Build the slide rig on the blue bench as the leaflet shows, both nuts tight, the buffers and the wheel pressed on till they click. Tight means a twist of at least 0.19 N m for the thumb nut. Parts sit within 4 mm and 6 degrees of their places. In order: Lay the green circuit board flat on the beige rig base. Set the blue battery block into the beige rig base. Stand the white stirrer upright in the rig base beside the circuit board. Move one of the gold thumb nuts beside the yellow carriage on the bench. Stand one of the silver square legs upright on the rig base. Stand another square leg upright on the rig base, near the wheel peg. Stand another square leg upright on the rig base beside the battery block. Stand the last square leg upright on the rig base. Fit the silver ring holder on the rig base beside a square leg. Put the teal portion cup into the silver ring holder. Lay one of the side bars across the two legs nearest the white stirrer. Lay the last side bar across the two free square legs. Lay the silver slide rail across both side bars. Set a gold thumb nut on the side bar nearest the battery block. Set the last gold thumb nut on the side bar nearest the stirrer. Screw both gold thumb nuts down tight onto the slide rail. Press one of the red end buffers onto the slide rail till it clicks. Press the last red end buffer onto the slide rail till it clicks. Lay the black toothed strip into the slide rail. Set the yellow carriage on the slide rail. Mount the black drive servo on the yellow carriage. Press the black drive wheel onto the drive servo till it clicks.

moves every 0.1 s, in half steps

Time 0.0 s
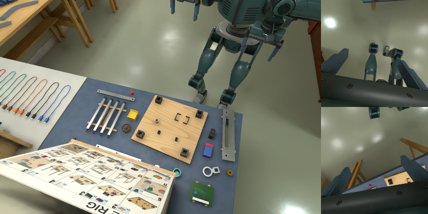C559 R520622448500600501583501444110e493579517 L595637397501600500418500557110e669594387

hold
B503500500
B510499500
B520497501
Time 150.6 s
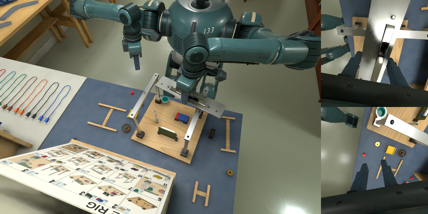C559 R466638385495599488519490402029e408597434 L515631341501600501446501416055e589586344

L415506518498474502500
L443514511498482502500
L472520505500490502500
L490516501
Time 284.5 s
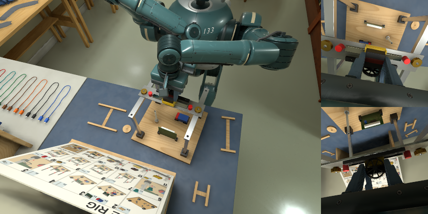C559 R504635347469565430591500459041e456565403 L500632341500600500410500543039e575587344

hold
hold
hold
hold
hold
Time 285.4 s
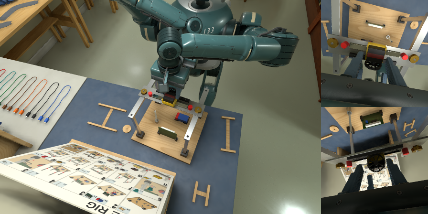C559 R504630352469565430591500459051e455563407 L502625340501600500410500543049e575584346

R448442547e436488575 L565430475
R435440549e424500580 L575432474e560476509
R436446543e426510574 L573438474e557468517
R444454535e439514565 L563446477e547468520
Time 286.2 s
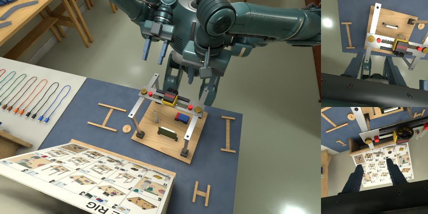C559 R485613365469565430591500459051e432566429 L524604333500600500410500543049e592574352

hold
L500500500
hold
B497497503
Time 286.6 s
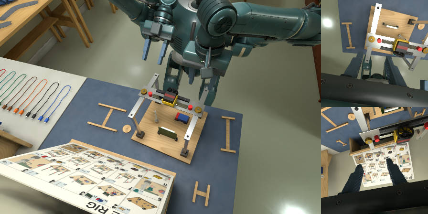C559 R485613365469565431591500459051e432566429 L524604333500600500410500543049e592574352

B492492507
B486485512
B480479516
B476473521
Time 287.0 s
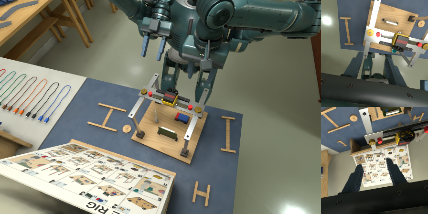C559 R483613371471565429593500462051e429566432 L524605340500600500408500540049e592574360

B472469525
B469466528
B467464529
B466463530
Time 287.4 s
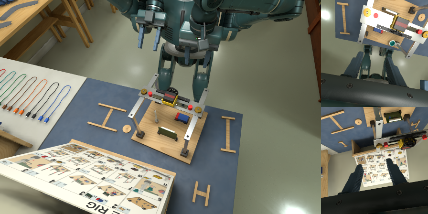C559 R480613384477565427595500470051e421566440 L522605357500600500405500532049e588574381

B466463529
B467464528
B469466527
B472470525
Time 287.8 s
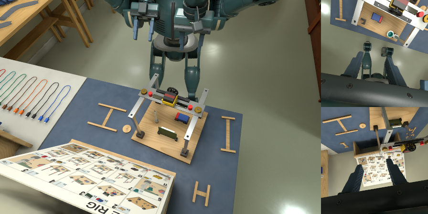C559 R474613398483565426598500478051e411566448 L519604374500600500403500524049e583574404

B476474522
B480478518
B485484513
B490490508
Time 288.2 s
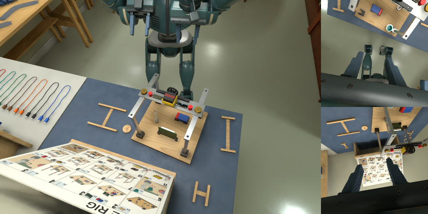C559 R471613405487565425599500483051e404566453 L517604383500600500402500519049e579574418

hold
hold
hold
hold
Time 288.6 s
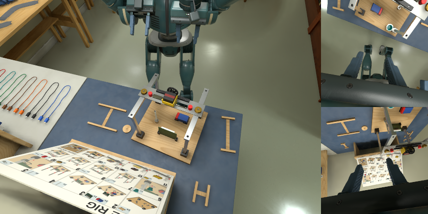C559 R471613405487565425599500483051e404566453 L517605383500600500402500519049e578574419

hold
L496522498502488508485
L494546494501476516500
L492564492503464524500
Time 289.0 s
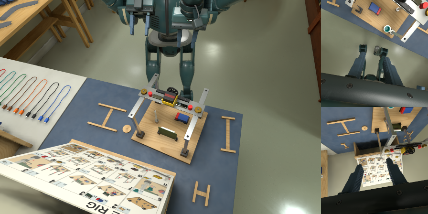C559 R471613405487565425599500483051e404566453 L516611382493600500401493508035e582577418

L490572492506458530500
L489578489510454533500e558542497
L489580489512452533500e556542501
L488578491514452533500e554546501
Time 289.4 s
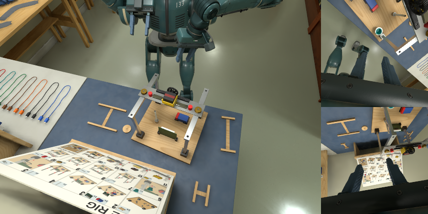C559 R471613405487565425599500483051e404566453 L513627380470595501408471473034e593585418

L488578491518454533500e552550501
L489578489520454533500
L489578489524456533500
L489578489526458533500
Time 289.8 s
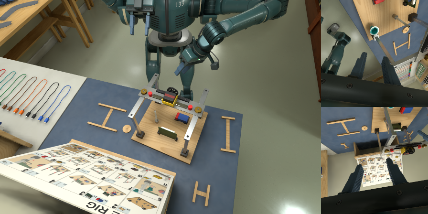C559 R471613405487565425599500483051e404566453 L511643378447585501432459440034e603596418

L489578489528458533500
L491576490530460534500
L490578492534462534500e524560501
L490576492536466532500
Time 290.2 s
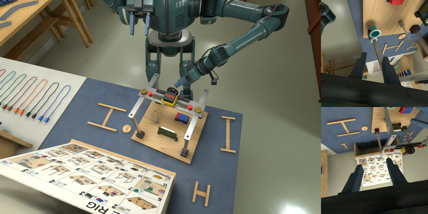C559 R471613405487565425599500483051e404566453 L509660376428569501463463415034e609609418

L491576490536466532500
L491574490538468532500
L493574490540472532500
L491572490541476530500
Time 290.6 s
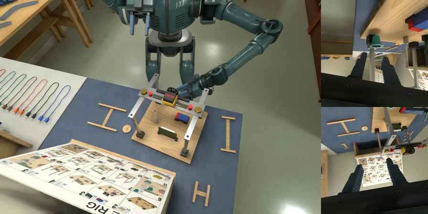C559 R471613405487565425599500483051e404566453 L507675374414550501489484402034e612626418

L488566491539480528500
L480550495527486519500
L478534497515492511500
L482516499506496504500
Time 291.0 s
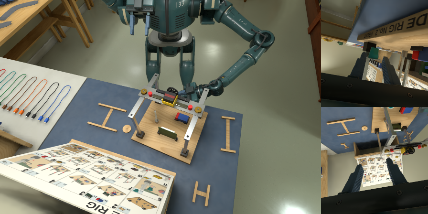C559 R471613405487565425599500483051e404566453 L503684373408539501499501400034e609639418

hold
hold
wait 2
L490504499
L478508501
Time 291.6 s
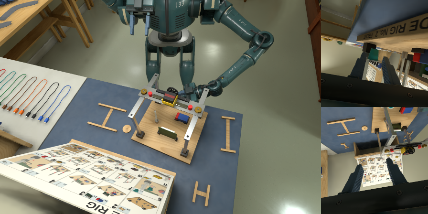C559 R471613405487565425599500483051e404566453 L502685372408539501500501400034e608640417

L472512501
L472512501
L476510501
L478510501
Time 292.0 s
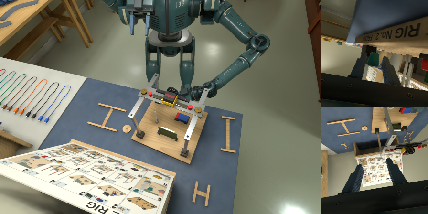C559 R471613405487565425599500483051e404566453 L496687373408539501499501400034e604642414

L484508501
L490504501
L496502500
hold
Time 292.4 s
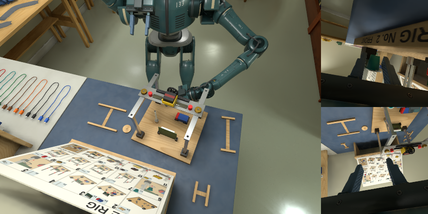C559 R471613405487565425599500483051e404566453 L494688373408539501500501400034e603643413

hold
L500498500500502502497
L500498500500502502496
L500500500500500500500
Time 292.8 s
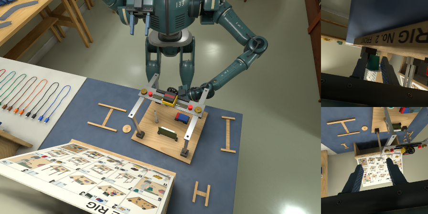C559 R471613405487565425599500483051e404566453 L494688372407538501499501400030e603643414

L500500502500500500497
hold
L500500500500500500497
hold
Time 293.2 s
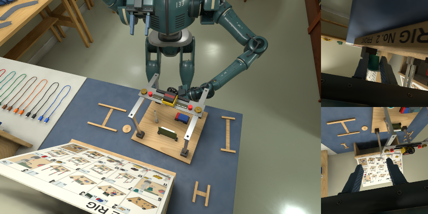C559 R471613405487565425599500483051e404566453 L494688373407538501499501400025e603643414

hold
hold
hold
L500500500500496500500
L500500500500490500500
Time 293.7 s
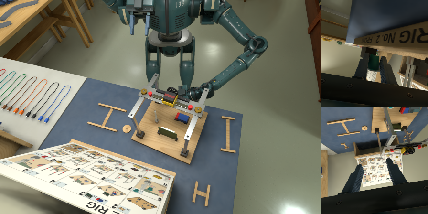C559 R471613405487565425599500483051e404566453 L493688373408538500500501400025e603643414

L500500498500488500500
L500500498500488500500
L500500500500488500500
L500500500500490500500
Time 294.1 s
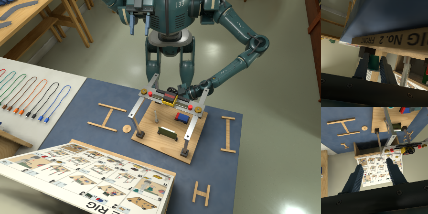C559 R471613405487565425599500483051e404566453 L493688373408538492509501400025e604642415

L500500500500494500500
hold
hold
hold
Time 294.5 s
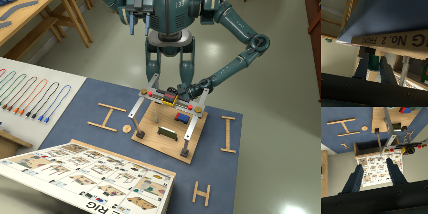C559 R471613405487565425599500483051e404566453 L493688373408538490511501401025e605642415

L502500500500500500509
hold
L500500500
hold
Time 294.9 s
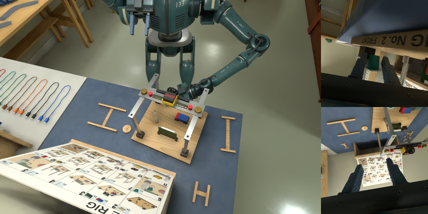C559 R471613405487565425599500483051e404566453 L494688373408538490511501401034e605642415

L510496501
L532486504e523482513
L557472517
L572460538
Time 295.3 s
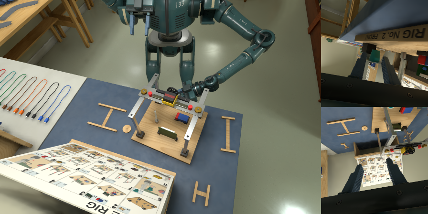C559 R471613405487565425599500483051e404566453 L502684375408538489512501401034e610639418

L575454556
L569454566
L555460561
L540470546
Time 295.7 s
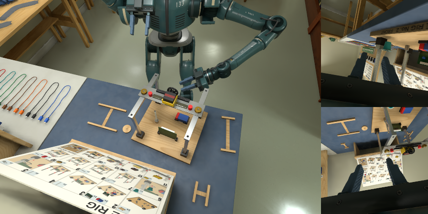C559 R471613405487565425599500483051e404566453 L515675388408538489512500401034e624631433

L525482529
L511492513
hold
hold
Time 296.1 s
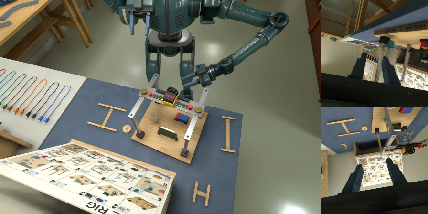C559 R471613405487565425599500483051e404566453 L517674390408538490512501401034e627630438

hold
hold
hold
hold
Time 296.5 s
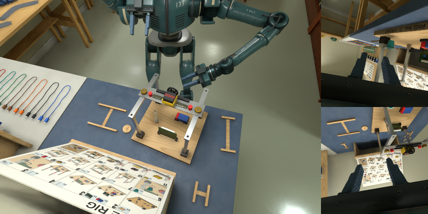C559 R471613405487565425599500483051e404566453 L517674390408538490511501401034e627630437

hold
hold
hold
hold
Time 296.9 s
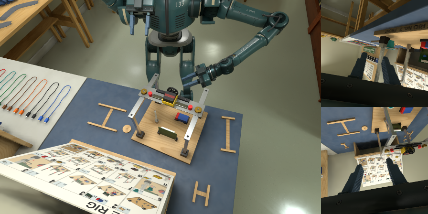C559 R471613405487565425599500483051e404566453 L517674390408538490511501401034e627630437

done
